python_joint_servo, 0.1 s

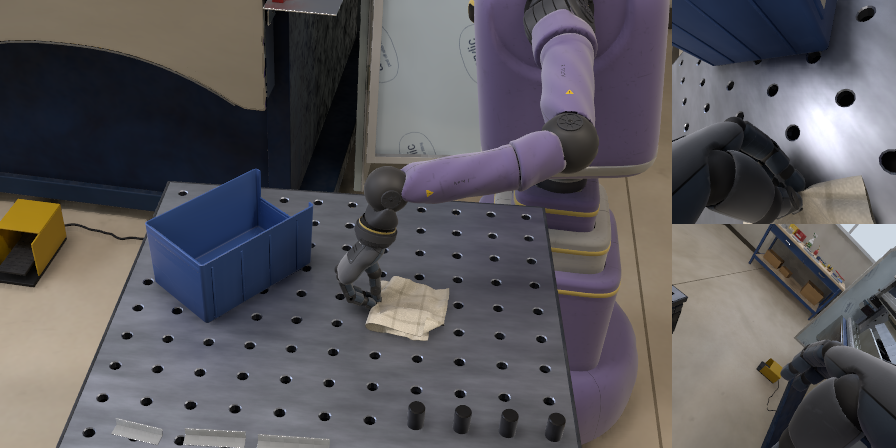R joints 115 4 -67 106 74 -115 95, 412 37 1144, 0 0 -100, 100 0 0, 83, tips 17 -11 104, 26 92 107, 7 92 107. L joints -33 77 36 80 72 -68 1, 341 698 822, -42 1 -91, -85 -34 40, 0, tips 16 -33 106, 26 -44 107, 7 -44 107. Torso joints 275. Camera 217 1809 1815, 13 -79 -60, -98 -18 2
right.servo_j([2.014, 0.062, -1.174, 1.858, 1.297, -2.012, 1.660])
right.gripper.move(0.083)
right.move_thumb(0.017, -0.011, 0.104)
right.move_index(0.026, 0.092, 0.107)
right.move_middle(0.007, 0.092, 0.107)
left.servo_j([-0.578, 1.346, 0.629, 1.395, 1.263, -1.191, 0.026])
left.gripper.move(0.000)
left.move_thumb(0.016, -0.033, 0.106)
left.move_index(0.026, -0.044, 0.107)
left.move_middle(0.007, -0.044, 0.107)
torso.move(0.275)

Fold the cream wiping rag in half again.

left.gripper.move(0.008)
left.move_thumb(0.017, -0.025, 0.105)
left.move_index(0.026, -0.055, 0.106)
left.move_middle(0.007, -0.055, 0.107)
